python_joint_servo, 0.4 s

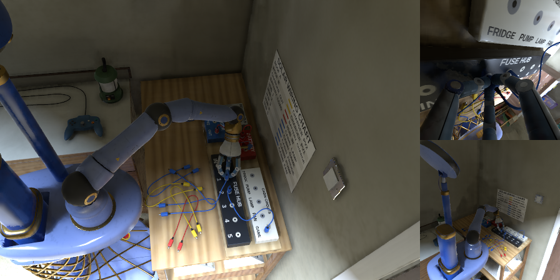R joints -39 71 -32 55 1 82 127, 576 117 848, -16 -59 -79, -22 -76 61, 6, tips 0 -8 144, 12 4 145, -12 5 145. Torso joints 531. Base. Camera 350 -536 2098, 12 55 -83, 99 -15 4
arm.servo_j([-0.688, 1.233, -0.559, 0.969, 0.013, 1.423, 2.212])
arm.gripper.move(0.006)
arm.move_thumb(0.000, -0.008, 0.144)
arm.move_index(0.012, 0.004, 0.145)
arm.move_middle(-0.012, 0.005, 0.145)
torso.move(0.531)
base.move(0.000, 0.000, 0.000)

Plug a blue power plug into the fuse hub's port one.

arm.servo_j([-0.685, 1.248, -0.555, 0.962, 0.017, 1.414, 2.216])
arm.gripper.move(0.001)
arm.move_thumb(0.000, 0.002, 0.138)
arm.move_index(-0.011, -0.006, 0.131)
arm.move_middle(0.010, -0.006, 0.131)
